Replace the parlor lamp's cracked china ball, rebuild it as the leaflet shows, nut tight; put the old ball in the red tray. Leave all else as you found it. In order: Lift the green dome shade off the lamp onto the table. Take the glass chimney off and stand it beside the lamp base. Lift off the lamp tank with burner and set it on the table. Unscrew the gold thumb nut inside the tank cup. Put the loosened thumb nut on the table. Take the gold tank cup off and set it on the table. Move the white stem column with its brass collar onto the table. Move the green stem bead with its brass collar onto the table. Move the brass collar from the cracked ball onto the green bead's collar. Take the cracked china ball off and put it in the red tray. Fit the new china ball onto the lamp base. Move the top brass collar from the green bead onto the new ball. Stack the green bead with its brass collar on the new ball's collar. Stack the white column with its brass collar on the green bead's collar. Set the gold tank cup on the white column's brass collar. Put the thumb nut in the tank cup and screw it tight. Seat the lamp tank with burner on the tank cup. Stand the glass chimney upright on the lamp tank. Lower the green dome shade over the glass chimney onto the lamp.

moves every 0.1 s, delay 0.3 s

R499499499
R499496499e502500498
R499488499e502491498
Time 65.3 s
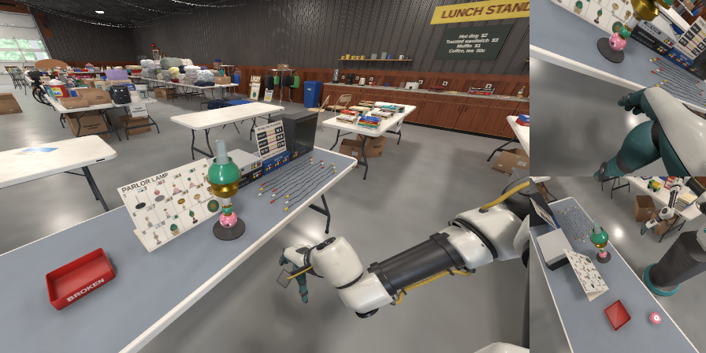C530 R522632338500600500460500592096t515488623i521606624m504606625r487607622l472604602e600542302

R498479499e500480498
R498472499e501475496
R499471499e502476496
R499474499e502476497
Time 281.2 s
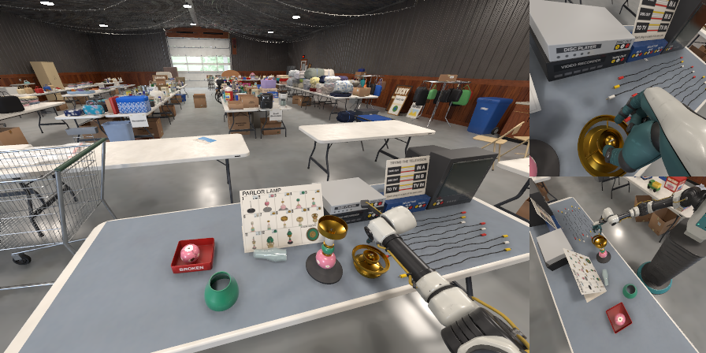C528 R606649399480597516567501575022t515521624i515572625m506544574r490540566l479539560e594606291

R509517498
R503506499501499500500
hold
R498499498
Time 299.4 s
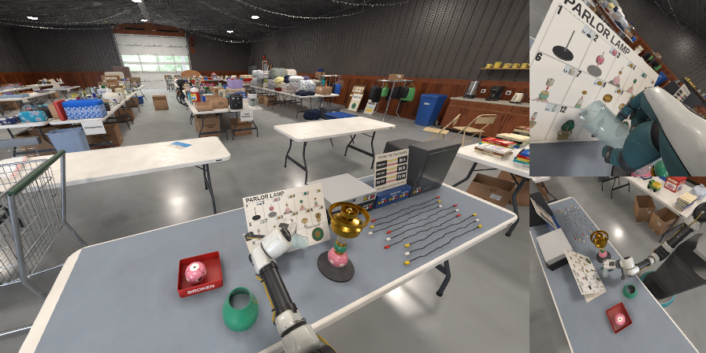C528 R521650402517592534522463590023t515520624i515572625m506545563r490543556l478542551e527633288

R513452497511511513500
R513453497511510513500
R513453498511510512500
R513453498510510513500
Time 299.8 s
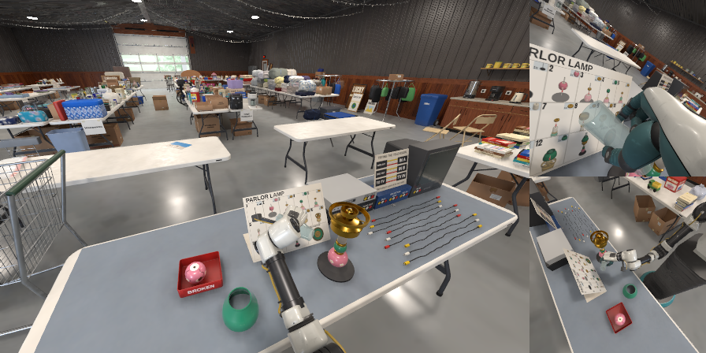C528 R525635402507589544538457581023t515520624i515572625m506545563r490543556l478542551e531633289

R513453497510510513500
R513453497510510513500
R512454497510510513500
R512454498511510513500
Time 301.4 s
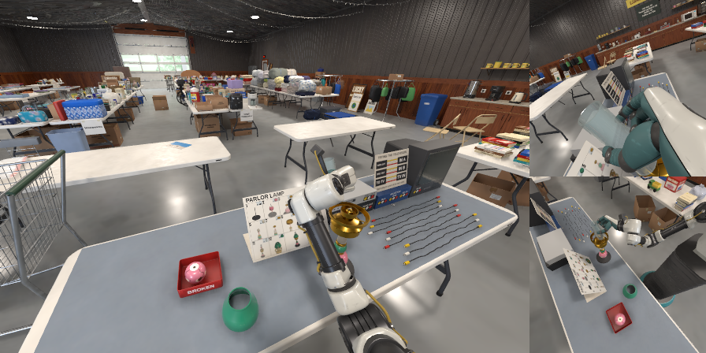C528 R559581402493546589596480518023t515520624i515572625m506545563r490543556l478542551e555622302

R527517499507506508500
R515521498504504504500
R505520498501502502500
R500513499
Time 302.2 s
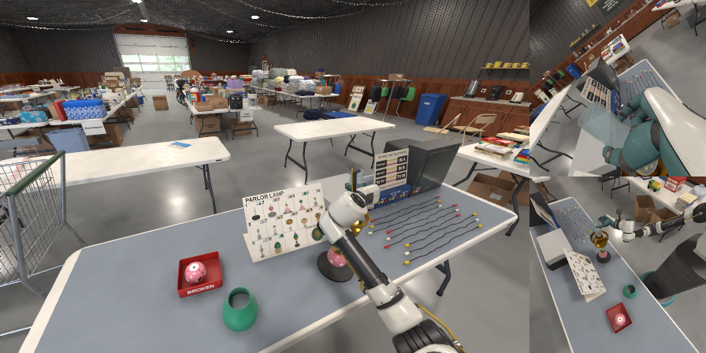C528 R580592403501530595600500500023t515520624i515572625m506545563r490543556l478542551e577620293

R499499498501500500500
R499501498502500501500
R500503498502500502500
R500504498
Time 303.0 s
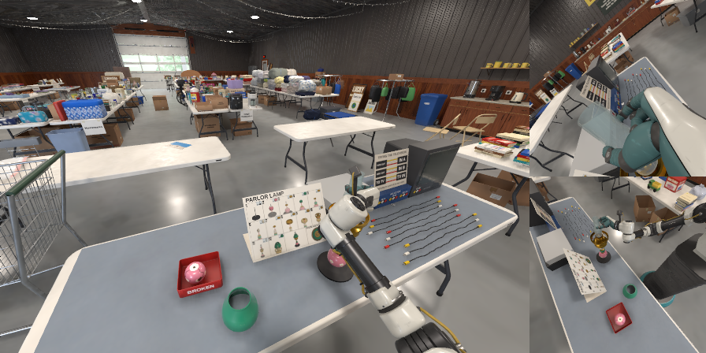C528 R580594402500528596600502500023t515520624i515572625m506545563r490543556l478542551e578620292

R499504499
R499504499
R499505499
R499504499
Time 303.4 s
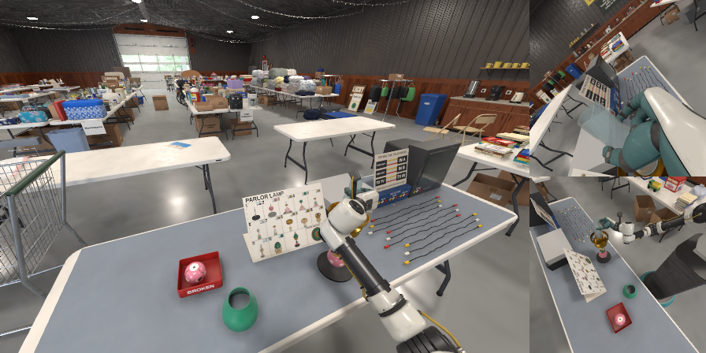C528 R580596402500527596600502500023t515520624i515572625m506545563r490543556l478542551e578621290

R499502498
hold
Rt500516497
hold
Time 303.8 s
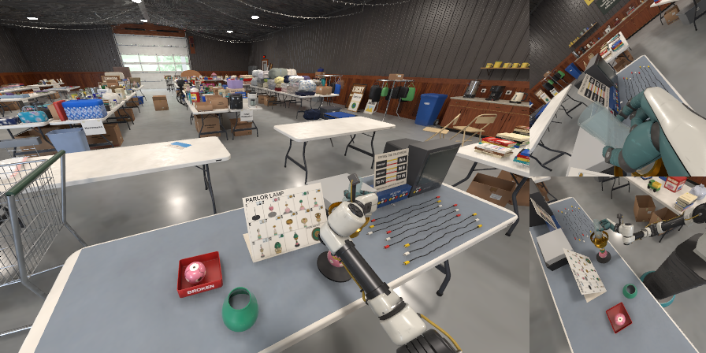C528 R580599402500527596600502499023t515520624i515572625m506545563r490543556l478542551e578622289

hold
Rt499510498i501491498
R499499499t500502500i500498500
R499498498t500498500i500502500
R499497496t500496500i500504500
R499491490t500493500i500508500m500499502r500499501l500499501
R499485482t500481500i500520500m500499505r500499502
R496483476500498499500t500474499i500527499m500500506r500498506l501498505
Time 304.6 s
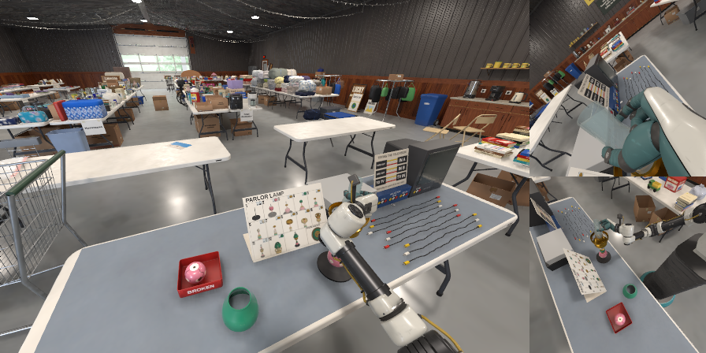C528 R580599402500527596600502500025t515519625i515573625m506545563r490543556l478542551e578622289

R492487473499495499500m500500506r500499504l501499504
R484500475498490498500m500500506r500499507l501499506
R478513478497486496500m500499505r500499505
R472523479497483495500r500499503l500499503
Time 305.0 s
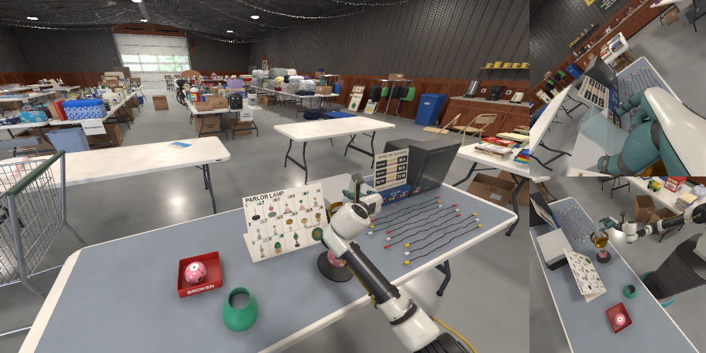C528 R580595396499527596600502500054t515501625i515594626m506544567r490542558l478540553e584619286

R470526479496481495500r500500502
R468527479496480495500l500500501
R468527479496480495500
R468528479496481495500
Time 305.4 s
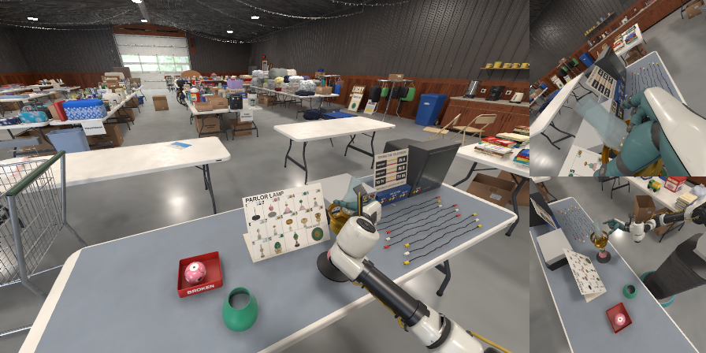C528 R572599387485531594599497517069t515490623i515604624m506544574r490540565l479539559e596613277

R468528480496481495500
R467528482496480495500
R466528484496480495500
R465528486496480494500
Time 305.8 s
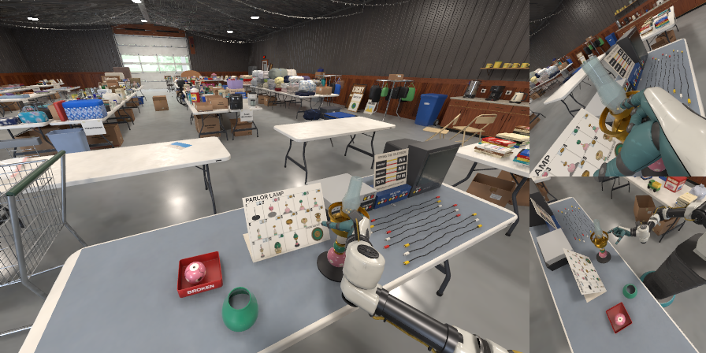C528 R560610378464537585591492542069t515490623i515604624m506544574r490541566l479539560e606605269

R464528488496480495500
R463528490496480495500
R462528492496480495500
R462527494496481494500
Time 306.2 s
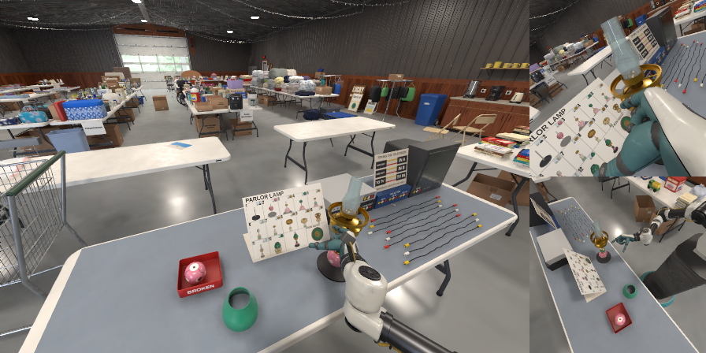C528 R548621372448543573578490562069t515490623i515604624m506544574r490541566l479539560e604611260

R462527496496481494500
R461528496496480494500
R461528496496480495500
R461528495496480495500
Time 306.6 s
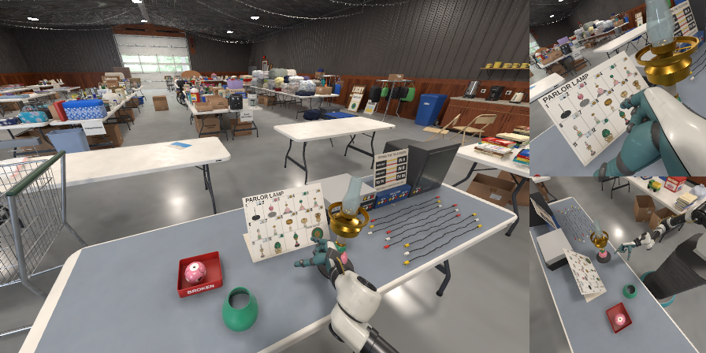C528 R532634367433552553556489582069t515490623i515604624m506544574r490541566l479539560e591625253

R461527495496480495500
R461527495496480494500
R461527496496480494500
R460528496496480494500
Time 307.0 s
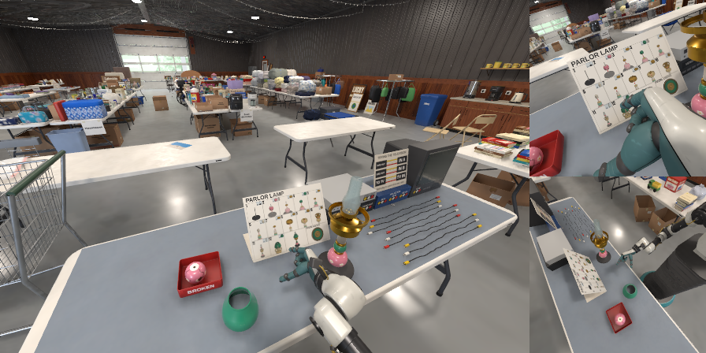C528 R517645364425559531532490594069t515490623i515604624m506544574r490541566l479539560e576635253

R460528495496480495500
R461527495496481495500
R463525495496482495500
R470519496497485496500
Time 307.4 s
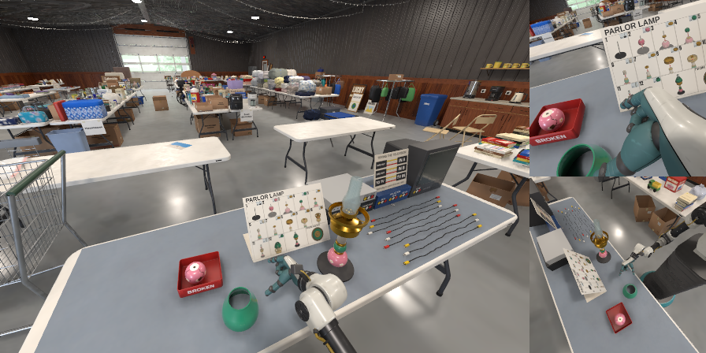C528 R505655362425565511509493599069t515490623i515604624m506544574r490541566l479539560e564640257

R479513497498489497500
R489506498
R496502499500498499500
R499499499
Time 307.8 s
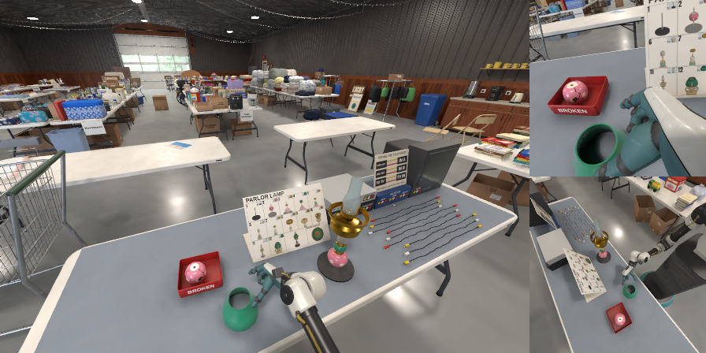C528 R490666359429569489484498599069t515490623i515604624m506544574r490541566l479539560e551642264

hold
hold
hold
hold
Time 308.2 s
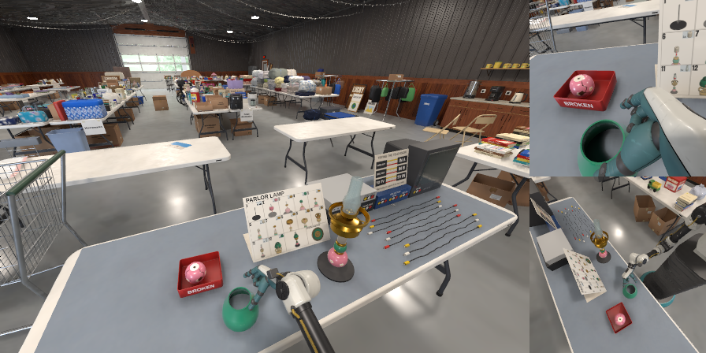C528 R486669358431571483476500597069t515490623i515604624m506544574r490541566l479539560e548642265

R499499500
hold
R499499500
R499499500
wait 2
R496504498
R492510497
R487516496
R484519496
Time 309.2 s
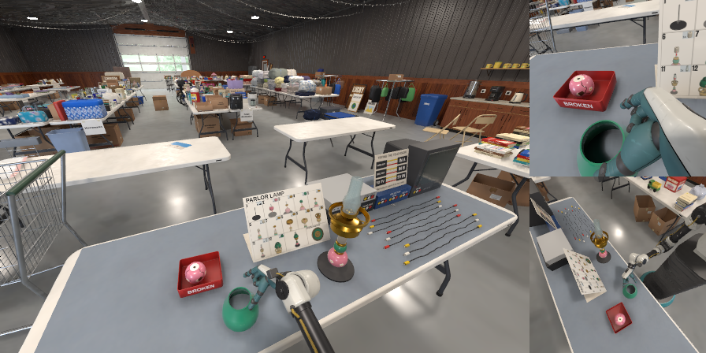C528 R486669358431571484477500597069t515490623i515604624m506544574r490541566l479539560e548642265

R485518496
R489513497
R494507498
hold
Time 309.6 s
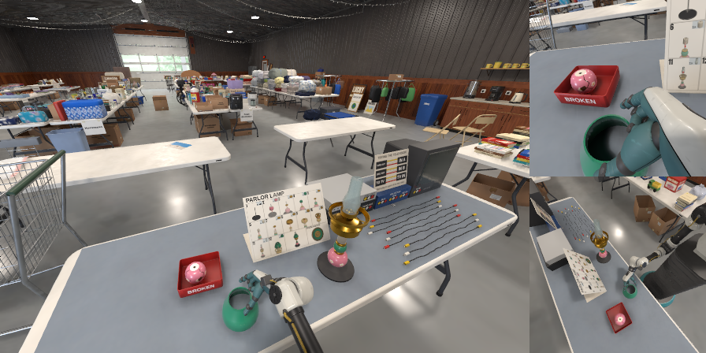C528 R481676357431571483476500597069t515490623i515604624m506544574r490541566l479539560e543642264

hold
hold
Rt500515501i500488501
hold
Rt500510500i500490500
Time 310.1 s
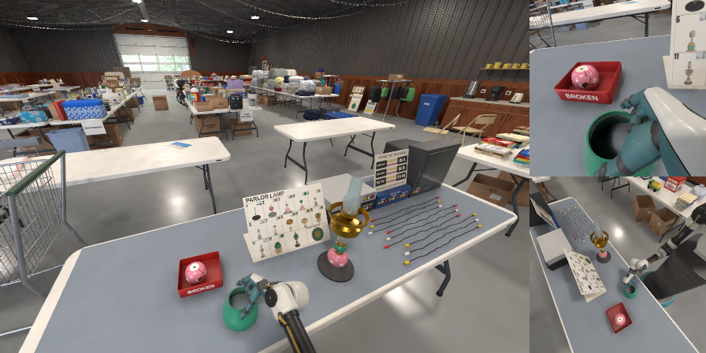C528 R479679357431571484477500597069t515490623i515604624m506544574r490541566l479539560e540643263

Rt500504501i500496501r500500499
Rt500513502i500486503m500500497r500500497l500500497
Rt501523501i501477502l501500497
R500493500m500500497r500500497
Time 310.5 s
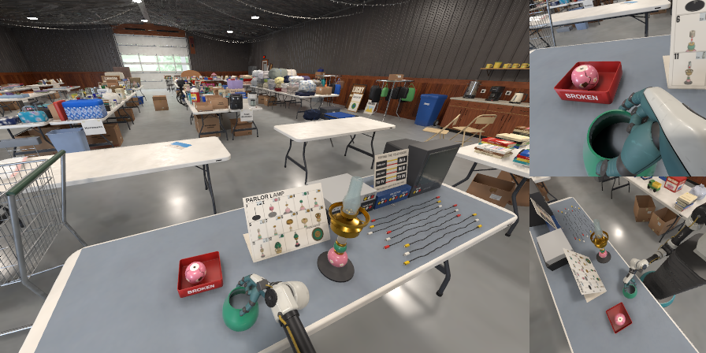C528 R479679357431571484477500597054t515500624i515595625m506544574r490541566l479539560e540643263

R499483500m500500497r500500497l501501498
R502468502500502500500m500500497l501500498
R507455504500506500500m500500497r500500497l500500498
R516449508500510500500m500500497r500500497l500500498
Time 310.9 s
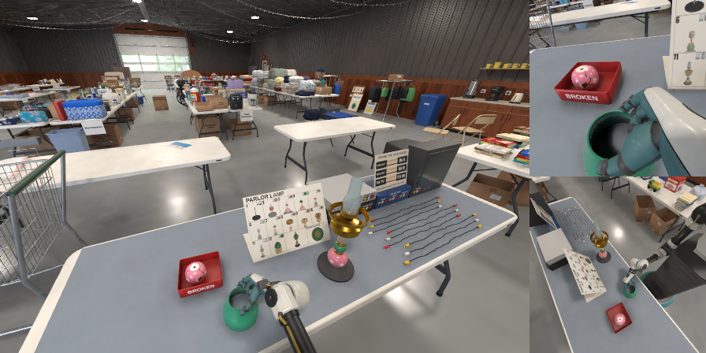C528 R480678357431571483477500597053t515501625i515593626m506544571r490541563l479539557e540643263

R523447512500514500500
R528449514500517500500m500500497r500501497l500501498
R529450516500519500500
R529450516500519500500
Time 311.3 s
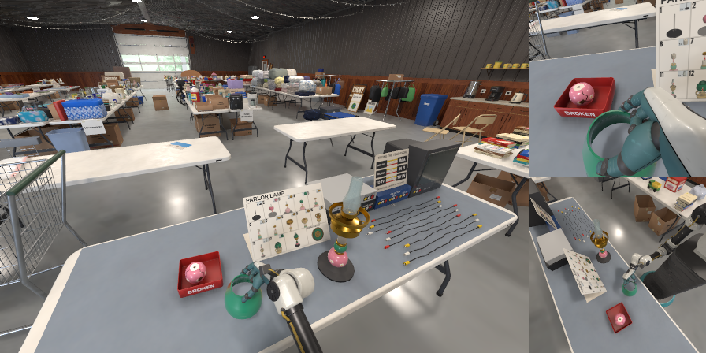C528 R484662359430571490486500599053t515501625i515593626m506544567r490540559l479540554e542643263

R528450516500519500500t502522500m500501498r499501499l500501499
R528450516500519500500
R528449517501519500500
R529450517501519500500
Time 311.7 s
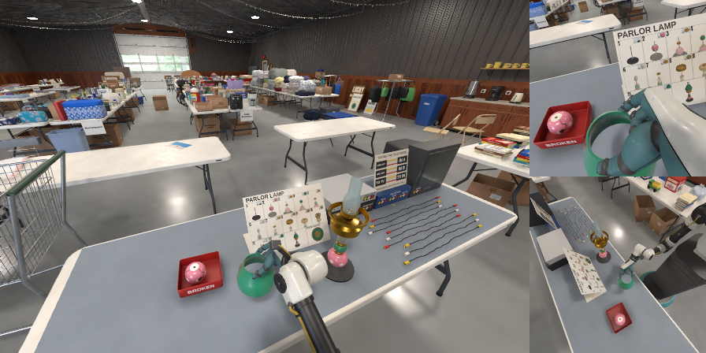C528 R495643366430571508511500599052t514501625i515593627m506544564r490541557l479541552e547642266

R529450516500519500500
R528449516500519500500
R528449516500519499500
R527450516500518499500
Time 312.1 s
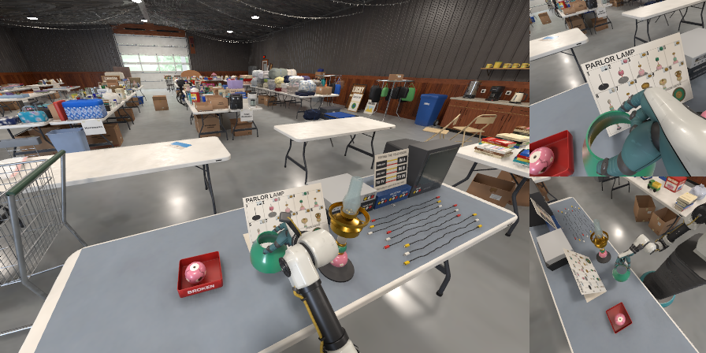C528 R507624374434570526536500593053t515501625i515593626m506545563r490542557l478541551e551639275

R527450516500518500500
R527450516500519500500
R527450516500519499500
R527450516500519499500
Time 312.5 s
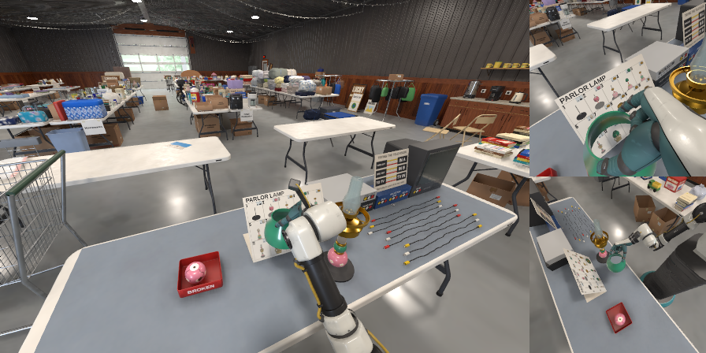C528 R519605381443571541558500581052t514502625i515593627m506545563r490542557l478541551e550633289

R527450516500519499500
R528450516500519500500
R529450516501519500500
R533454515501520500500
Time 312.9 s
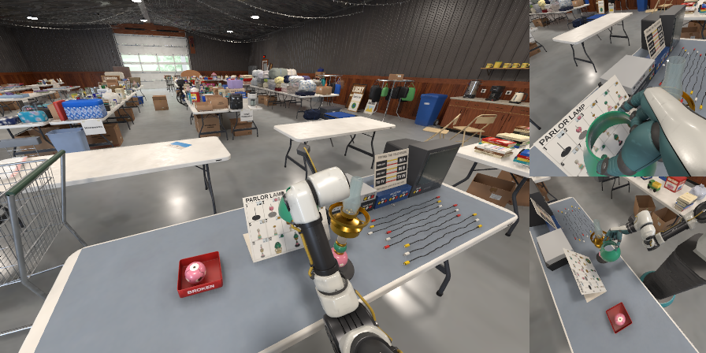C528 R531586388455571554577500564052t515502625i515593627m506545563r490542556l478541551e545623304

R537460513500520499500
R542466512500520499500
R547472510500520499500
R551479509501520500500
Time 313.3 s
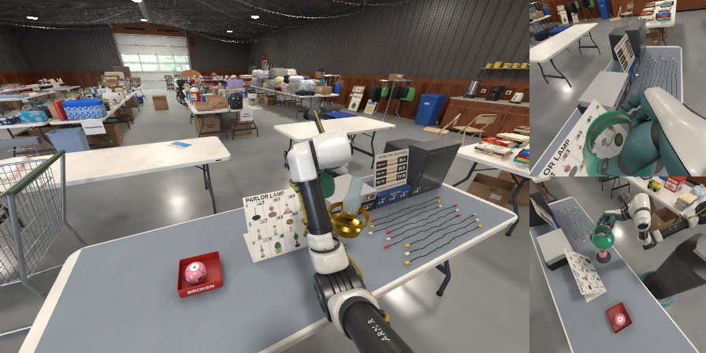C528 R542570395468571563590500544052t515502625i515593627m506545563r490542556l478541551e540608317

R554484507501520500500
R551490505501518500500
R543497504500515499500
R530510502500511499500
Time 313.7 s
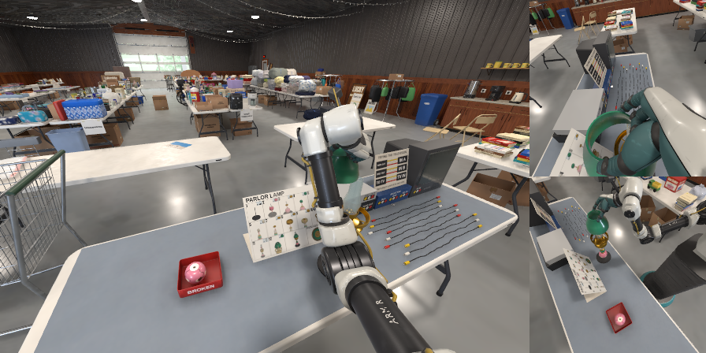C528 R563559400489571570599500516052t515502625i515593627m506545563r490542556l478541551e545596324

R516526501
R505539499501502500500
R501544498
R499545498
